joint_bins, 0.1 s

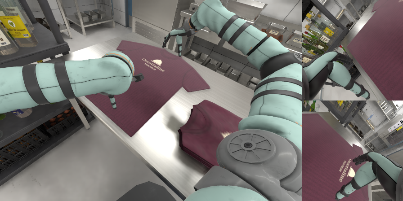R joints 55 94 -31 85 118 -75 19, 562 -481 190, 0 0 -100, 98 18 0, 81, tips 13 -10 103, 18 89 104, 3 90 105. L joints 108 15 -75 91 104 -126 154, 476 -113 124, 0 0 -100, -97 -23 0, 81, tips 13 9 104, 18 -88 105, 3 -89 105. Torso joints 180. Base. Head -35 40. Camera 170 -51 473, 48 -44 -76, -56 -82 12

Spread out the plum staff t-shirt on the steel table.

128 128 128 128 128 128 128 255 128 128 128 128 128 128 128 128 128 126 125 125 128 125 130 130 254 128 128 128 128 129 129 128 130 128 128 128 128 128 128 128
